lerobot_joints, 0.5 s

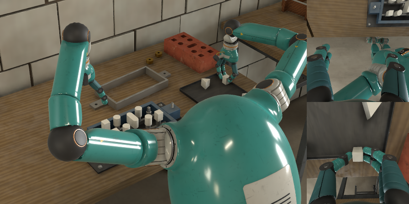R joints 88 91 -65 92 -82 84 -160, 506 -434 884, 0 0 -100, 100 6 0, 23, tips 0 -21 145, 12 20 147, -12 19 147. L joints 79 131 -12 115 -37 115 -53, 244 366 1184, 0 0 -100, 0 -100 0, 126, tips 0 75 145, 12 -74 147, -12 -74 147. Torso joints 406. Base. Camera -869 859 2059, 68 -45 -58, -54 -84 2
{"right_j1.pos": 87.5, "right_j2.pos": 91.0, "right_j3.pos": -65.3, "right_j4.pos": 92.2, "right_j5.pos": -82.1, "right_j6.pos": 84.4, "right_j7.pos": -160.2, "right_grip.pos": 18, "right_thumb_x.pos": 0.0, "right_thumb_y.pos": -20.6, "right_thumb_z.pos": 145.5, "right_index_x.pos": 11.5, "right_index_y.pos": 20.2, "right_index_z.pos": 146.6, "right_middle_x.pos": -11.5, "right_middle_y.pos": 19.1, "right_middle_z.pos": 147.1, "left_j1.pos": 79.3, "left_j2.pos": 131.1, "left_j3.pos": -11.7, "left_j4.pos": 115.4, "left_j5.pos": -37.3, "left_j6.pos": 114.7, "left_j7.pos": -53.4, "left_grip.pos": 100, "left_thumb_x.pos": 0.0, "left_thumb_y.pos": 75.1, "left_thumb_z.pos": 145.4, "left_index_x.pos": 11.5, "left_index_y.pos": -74.1, "left_index_z.pos": 146.5, "left_middle_x.pos": -11.5, "left_middle_y.pos": -74.1, "left_middle_z.pos": 146.5, "t1.pos": 405.6, "forward.pos": 0.0, "left.pos": 0.0, "turn_left.pos": 0.0}

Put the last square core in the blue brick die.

{"right_j1.pos": 87.5, "right_j2.pos": 91.0, "right_j3.pos": -65.3, "right_j4.pos": 92.2, "right_j5.pos": -82.1, "right_j6.pos": 84.4, "right_j7.pos": -160.2, "right_grip.pos": 3, "right_thumb_x.pos": 0.0, "right_thumb_y.pos": -3.0, "right_thumb_z.pos": 138.9, "right_index_x.pos": 11.5, "right_index_y.pos": 6.6, "right_index_z.pos": 142.1, "right_middle_x.pos": -11.5, "right_middle_y.pos": 4.6, "right_middle_z.pos": 141.9, "left_j1.pos": 79.4, "left_j2.pos": 131.1, "left_j3.pos": -11.7, "left_j4.pos": 115.4, "left_j5.pos": -37.3, "left_j6.pos": 114.7, "left_j7.pos": -53.4, "left_grip.pos": 100, "left_thumb_x.pos": 0.0, "left_thumb_y.pos": 75.2, "left_thumb_z.pos": 145.4, "left_index_x.pos": 11.5, "left_index_y.pos": -74.1, "left_index_z.pos": 146.5, "left_middle_x.pos": -11.5, "left_middle_y.pos": -74.1, "left_middle_z.pos": 146.5, "t1.pos": 405.6, "forward.pos": -0.1, "left.pos": -0.2, "turn_left.pos": 0.0}
